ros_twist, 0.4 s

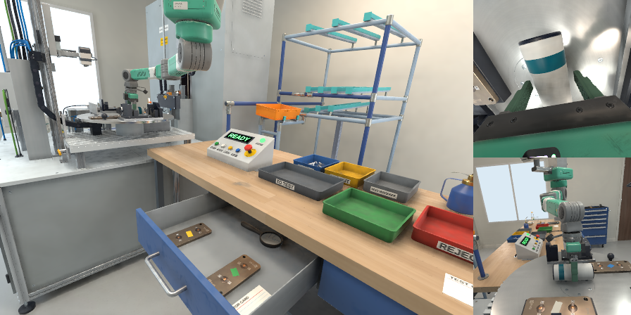R 463 545 370, 11 11 -99, -68 -72 -16, 82. Camera -968 -269 528, 96 8 -28, 10 -99 5

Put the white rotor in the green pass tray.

twist: {linear: {x: -0.001, y: 0.000, z: -0.017}, angular: {x: 0.00, y: 0.00, z: 0.00}}
gripper: {position: 0.082}
